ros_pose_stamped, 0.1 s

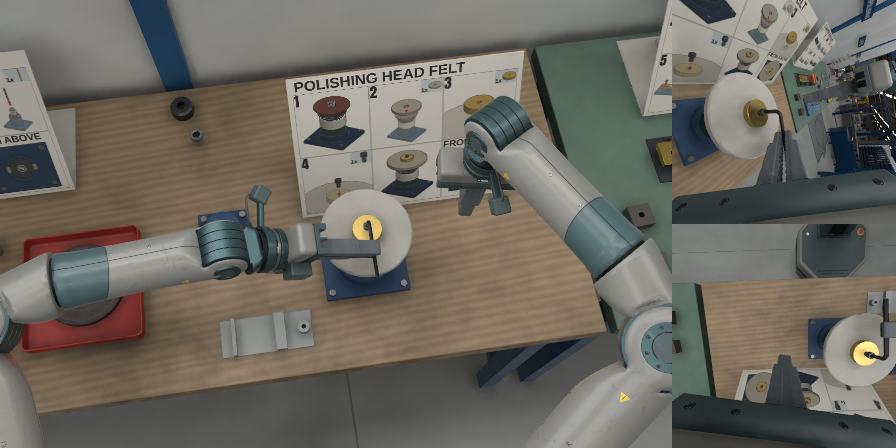R 620 -408 217, -1 0 -100, 18 98 0, 0. L 568 -238 218, 6 -86 -50, -11 -50 86, 5. Base. Camera 185 -130 1313, 37 -5 -93, -14 -99 0
right_pose: {position: {x: 0.6195, y: -0.4077, z: 0.2170}, orientation: {x: -0.090, y: -0.996, z: -0.001, w: 0.003}}
right_gripper: {position: 0.0000}
left_pose: {position: {x: 0.5679, y: -0.2379, z: 0.2185}, orientation: {x: 0.865, y: -0.032, z: 0.055, w: 0.497}}
left_gripper: {position: 0.0055}
base: {forward: 0.0000, left: 0.0000, turn_left: 0.000}

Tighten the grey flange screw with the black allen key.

right_pose: {position: {x: 0.6195, y: -0.4080, z: 0.2169}, orientation: {x: -0.090, y: -0.996, z: -0.001, w: 0.003}}
left_pose: {position: {x: 0.5708, y: -0.2382, z: 0.2194}, orientation: {x: 0.867, y: -0.016, z: 0.028, w: 0.497}}
left_gripper: {position: 0.0005}
